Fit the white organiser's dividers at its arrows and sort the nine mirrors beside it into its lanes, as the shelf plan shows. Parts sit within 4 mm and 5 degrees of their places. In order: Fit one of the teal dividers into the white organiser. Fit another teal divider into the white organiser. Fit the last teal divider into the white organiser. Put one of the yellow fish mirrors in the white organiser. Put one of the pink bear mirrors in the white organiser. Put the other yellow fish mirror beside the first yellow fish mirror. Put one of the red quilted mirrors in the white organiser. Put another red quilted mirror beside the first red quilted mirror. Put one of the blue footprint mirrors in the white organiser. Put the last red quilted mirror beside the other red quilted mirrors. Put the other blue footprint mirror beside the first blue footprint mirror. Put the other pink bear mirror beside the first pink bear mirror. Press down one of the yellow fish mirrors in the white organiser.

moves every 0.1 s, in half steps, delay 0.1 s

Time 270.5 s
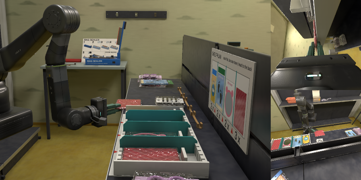C512 R485582553572500570500600500008e436492523

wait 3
R498492500
R498482500
R498468500
R496458500
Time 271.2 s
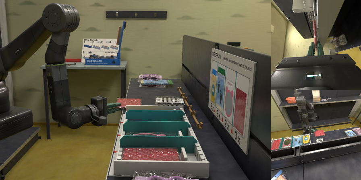C512 R485579553572500570500600500008e434489523

R496452496500502498500
R497452490500506498500
R502458472500512500500
R505464452500520500500
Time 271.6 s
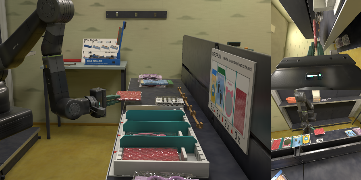C512 R485569551574500567500600500008e428480524

R509472430500528498500
R510476418500534498500
R510480412500536500500
R508484412502536500500
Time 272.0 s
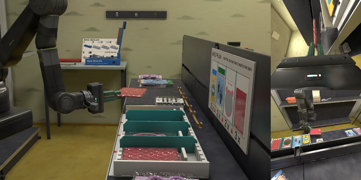C512 R487564535587500550500600500008e423475522

R506488410502536498500
R506490410500536498500
R502492410500536500500
R500494410500536500500
